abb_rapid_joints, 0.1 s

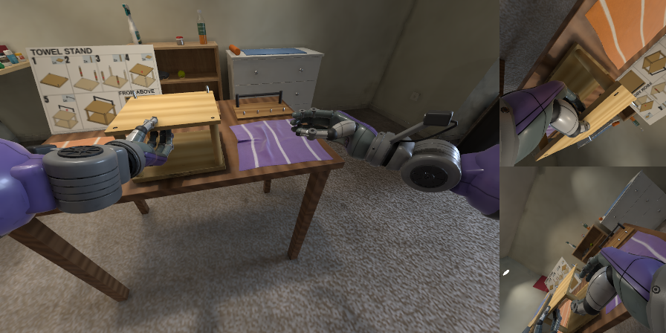R joints 120 88 -94 125 -98 -11 -90, 539 -190 179, 26 97 0, 97 -26 0, 47, tips 15 16 124, 21 77 126, 4 78 126, -13 78 122. L joints 142 49 -112 125 13 -60 -87, 649 120 157, 92 -23 31, -32 1 95, 8, tips 15 -39 124, 22 -63 125, 4 -62 125, -12 -59 120. Torso joints 213. Base. Head -12 40. Camera 226 -17 352, 75 -16 -64, -21 -98 0
T_ROB_R: MoveAbsJ [119.7,87.6,-93.9,124.9,-98.4,-10.5,-89.7], vmax, fine, tool0;
T_ROB_R: g_MoveTo 46.8;
T_ROB_R: Set_thumb [15.0,16.0,124.1];
T_ROB_R: Set_index [21.3,77.5,125.8];
T_ROB_R: Set_middle [3.6,78.2,125.7];
T_ROB_R: Set_ring [-12.6,78.0,121.6];
T_ROB_L: MoveAbsJ [141.7,48.9,-112.4,124.7,12.7,-59.9,-86.8], vmax, fine, tool0;
T_ROB_L: g_MoveTo 8.1;
T_ROB_L: Set_thumb [14.9,-39.2,123.8];
T_ROB_L: Set_index [22.1,-62.7,124.6];
T_ROB_L: Set_middle [3.9,-62.0,125.1];
T_ROB_L: Set_ring [-12.3,-59.2,119.9];
Set_torso [213.4];
Set_base [0.0,0.0,0.0];
Set_head [-11.9,40.0];

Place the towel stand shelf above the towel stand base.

T_ROB_R: g_MoveTo 47.0;
T_ROB_R: Set_thumb [15.0,15.8,124.1];
T_ROB_R: Set_ring [-12.5,77.8,121.6];
T_ROB_L: MoveAbsJ [141.5,48.9,-112.4,124.7,12.0,-60.0,-86.5], vmax, fine, tool0;
T_ROB_L: g_MoveTo 11.5;
T_ROB_L: Set_thumb [14.8,-37.9,123.9];
T_ROB_L: Set_index [22.2,-65.2,124.7];
T_ROB_L: Set_middle [3.9,-65.3,125.2];
T_ROB_L: Set_ring [-12.3,-62.5,119.9];
Set_base [0.1,0.0,0.0];
